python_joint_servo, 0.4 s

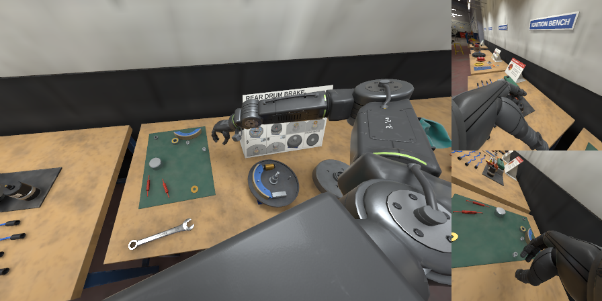R joints 86 60 -107 114 63 -34 31, 493 -162 157, -1 9 -100, 80 60 5, 21, tips 13 22 105, 20 56 106, 5 56 106, -8 34 55, -18 33 50. L joints 57 137 -41 140 83 -38 109, 366 411 472, 65 -36 -67, -51 -86 -3, 81, tips 13 10 103, 18 -89 104, 3 -89 105, -11 -90 102, -24 -88 86. Torso joints 785. Base. Head -23 54. Camera 119 -28 645, 54 -23 -81, -39 -92 0
right.servo_j([1.494, 1.039, -1.865, 1.992, 1.097, -0.598, 0.548])
right.gripper.move(0.021)
right.move_thumb(0.013, 0.022, 0.105)
right.move_index(0.020, 0.056, 0.106)
right.move_middle(0.005, 0.056, 0.106)
right.move_ring(-0.008, 0.034, 0.055)
right.move_little(-0.018, 0.033, 0.050)
left.servo_j([0.999, 2.395, -0.721, 2.445, 1.455, -0.663, 1.899])
left.gripper.move(0.081)
left.move_thumb(0.013, 0.010, 0.103)
left.move_index(0.018, -0.089, 0.104)
left.move_middle(0.003, -0.089, 0.105)
left.move_ring(-0.011, -0.090, 0.102)
left.move_little(-0.024, -0.088, 0.086)
torso.move(0.785)
base.move(0.000, 0.000, 0.000)
head.move(-0.398, 0.950)

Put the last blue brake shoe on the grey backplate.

right.servo_j([1.448, 0.627, -1.755, 1.583, 0.908, -0.860, 1.015])
right.gripper.move(0.022)
right.move_thumb(0.012, 0.022, 0.105)
right.move_ring(-0.008, 0.034, 0.056)
left.servo_j([1.002, 2.396, -0.727, 2.447, 1.454, -0.660, 1.897])
torso.move(0.786)
